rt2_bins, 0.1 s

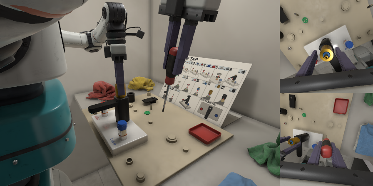R 395 -111 303, 0 21 -98, 0 -98 -21, 29. L 332 99 192, 1 0 -100, -32 -95 0, 62. Base. Camera 117 -397 382, 49 79 -36, 85 -53 -2

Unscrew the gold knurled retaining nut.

0 128 128 128 128 128 128 254 128 128 128 128 128 104 132 128 128 128
